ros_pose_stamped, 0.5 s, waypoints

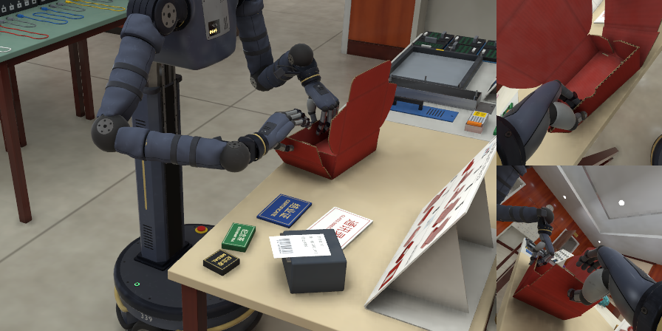R 452 -157 928, 28 80 -53, 7 53 84, 51, tips 15 14 124, 21 80 126, 4 80 125, -12 80 121, -28 82 109. L 421 77 844, 1 0 -100, -94 35 -1, 0, tips 17 -39 123, 22 -51 125, 5 -49 124, -13 -46 121, -27 -49 109. Base. Camera 1098 -1535 1624, -44 77 -46, 87 50 1
right_pose: {position: {x: 0.4522, y: -0.1574, z: 0.9276}, orientation: {x: 0.101, y: 0.869, z: 0.473, w: 0.109}}
right_gripper: {position: 0.0511}
right_thumb: {thumb_x: 0.0146, thumb_y: 0.0135, thumb_z: 0.1244}
right_index: {index_x: 0.0209, index_y: 0.0797, index_z: 0.1256}
right_middle: {middle_x: 0.0043, middle_y: 0.0795, middle_z: 0.1252}
right_ring: {ring_x: -0.0120, ring_y: 0.0797, ring_z: 0.1213}
right_little: {little_x: -0.0278, little_y: 0.0822, little_z: 0.1093}
left_pose: {position: {x: 0.4212, y: 0.0770, z: 0.8441}, orientation: {x: -0.570, y: 0.822, z: -0.006, w: 0.004}}
left_gripper: {position: 0.0000}
left_thumb: {thumb_x: 0.0167, thumb_y: -0.0388, thumb_z: 0.1234}
left_index: {index_x: 0.0219, index_y: -0.0515, index_z: 0.1251}
left_middle: {middle_x: 0.0054, middle_y: -0.0490, middle_z: 0.1237}
left_ring: {ring_x: -0.0129, ring_y: -0.0460, ring_z: 0.1209}
left_little: {little_x: -0.0271, little_y: -0.0486, little_z: 0.1094}
base: {forward: 0.0000, left: 0.0000, turn_left: 0.000}

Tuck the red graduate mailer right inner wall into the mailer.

right_pose: {position: {x: 0.4618, y: -0.0906, z: 0.9470}, orientation: {x: 0.102, y: 0.866, z: 0.478, w: 0.108}}
right_gripper: {position: 0.0479}
right_thumb: {thumb_x: 0.0154, thumb_y: 0.0170, thumb_z: 0.1244}
right_index: {index_x: 0.0214, index_y: 0.0793, index_z: 0.1256}
right_little: {little_x: -0.0274, little_y: 0.0820, little_z: 0.1087}
left_pose: {position: {x: 0.4208, y: 0.0770, z: 0.8385}, orientation: {x: -0.568, y: 0.823, z: -0.003, w: -0.002}}
left_thumb: {thumb_x: 0.0160, thumb_y: -0.0702, thumb_z: 0.1067}
left_index: {index_x: 0.0192, index_y: -0.0317, index_z: 0.1154}
left_middle: {middle_x: 0.0051, middle_y: -0.0406, middle_z: 0.1190}
left_ring: {ring_x: -0.0116, ring_y: -0.0434, ring_z: 0.1196}
left_little: {little_x: -0.0272, little_y: -0.0485, little_z: 0.1094}
base: {forward: 0.0000, left: 0.0000, turn_left: 0.001}
